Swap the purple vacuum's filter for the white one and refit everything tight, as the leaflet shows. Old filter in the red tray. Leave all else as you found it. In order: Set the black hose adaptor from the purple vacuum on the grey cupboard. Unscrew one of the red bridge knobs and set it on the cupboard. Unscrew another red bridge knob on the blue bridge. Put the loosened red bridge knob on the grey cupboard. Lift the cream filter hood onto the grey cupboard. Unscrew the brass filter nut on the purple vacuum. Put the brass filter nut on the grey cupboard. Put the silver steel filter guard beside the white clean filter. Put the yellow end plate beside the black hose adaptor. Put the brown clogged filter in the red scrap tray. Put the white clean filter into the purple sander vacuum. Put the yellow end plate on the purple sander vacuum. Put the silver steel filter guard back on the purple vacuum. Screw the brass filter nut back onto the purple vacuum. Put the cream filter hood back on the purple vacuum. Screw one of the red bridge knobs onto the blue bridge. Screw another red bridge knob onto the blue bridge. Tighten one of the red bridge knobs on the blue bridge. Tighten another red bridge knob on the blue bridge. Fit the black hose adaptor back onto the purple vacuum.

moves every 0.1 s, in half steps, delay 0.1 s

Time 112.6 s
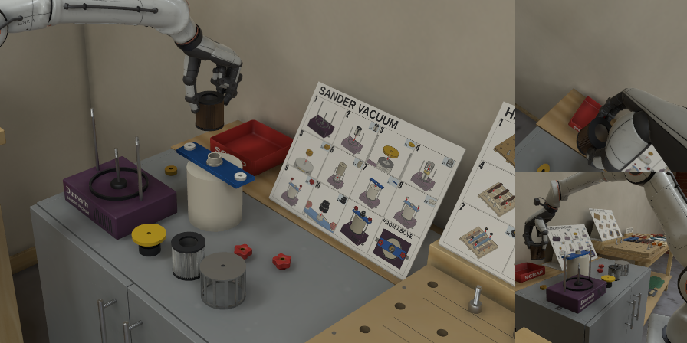C531 R478726714499600499573502568063t522524676i534608678m509608677r486560580l469560572e369648632

R573546560503512496500
R567550557503512496500
R553548545503510496500
R538544531503506496500
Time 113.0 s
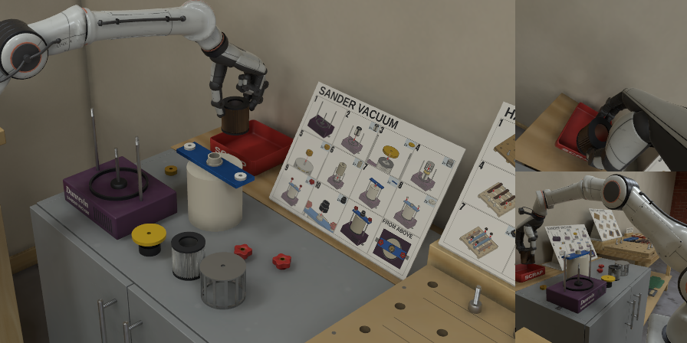C531 R493736727498600499579502561063t522524676i534608678m509608677r486560580l469560572e384665644

R520530515503504496500
R507520505
R500508502501500496500
hold
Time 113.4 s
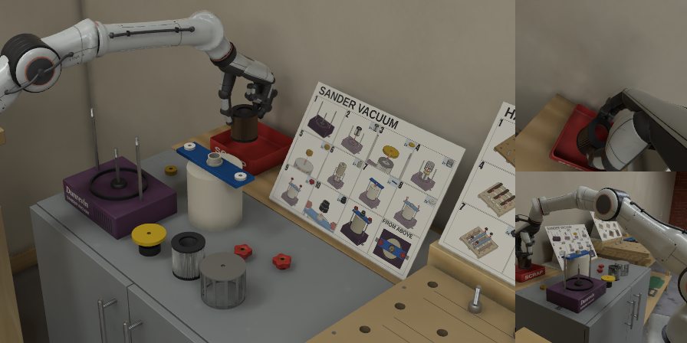C531 R497743731499600500581501559063t522524676i534608678m509608677r486560580l469560572e388675648

hold
hold
R498498498
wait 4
R496496497
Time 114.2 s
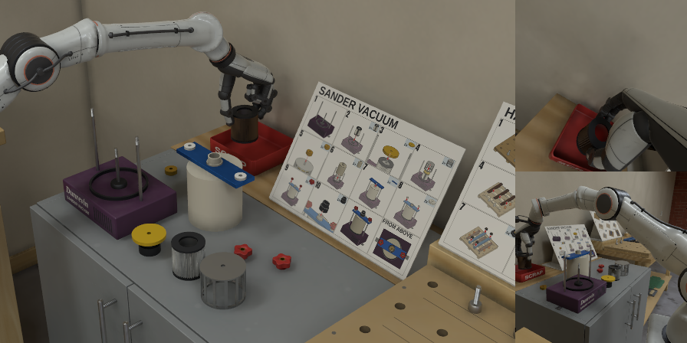C531 R497743731500600500581500559063t522524676i534608678m509608677r486560580l469560572e388674648

hold
hold
hold
R498512500
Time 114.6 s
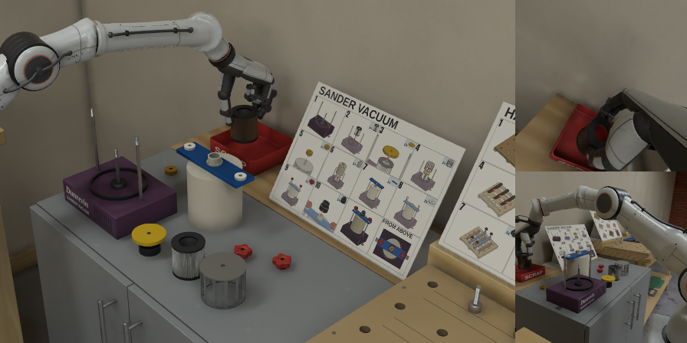C531 R496743730500600500581500559063t522524676i534608678m509608677r486560580l469560572e388674648

R498528498
R498540498
R498540498
R498536500
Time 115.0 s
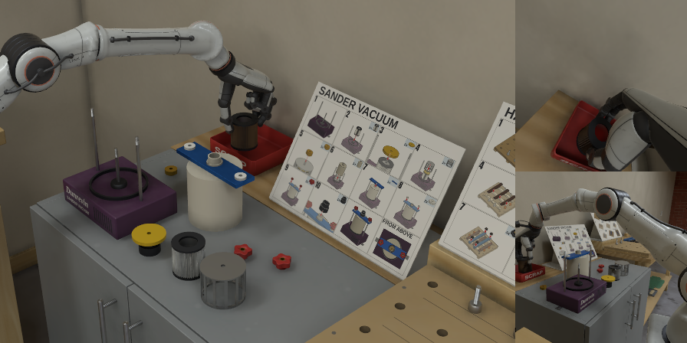C531 R496751730500600500580500559063t522524676i534608678m509608677r486560580l469560572e388675648

R498526500
R498514500
R498508498
R498506498
